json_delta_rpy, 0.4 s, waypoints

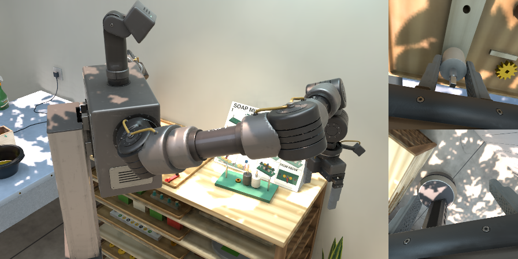R 533 -352 373, 0 0 -100, 0 -100 0, 110. L 227 856 71, 0 0 -100, -78 -62 0, 37. Base. Camera -66 -1075 1029, 27 84 -47, 95 -30 2

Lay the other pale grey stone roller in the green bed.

{"right": {"position": {"x": -0.3, "y": -1.0, "z": -0.2}, "rotation": {"roll": 0.1, "pitch": 0.0, "yaw": 0.0}}, "left": {"position": {"x": 63.2, "y": -130.4, "z": 53.9}, "rotation": {"roll": -0.2, "pitch": 0.2, "yaw": 1.3}, "grip": 0.25}, "base": {"forward": 0.3, "left": 0.0, "turn_left": 0.0}}
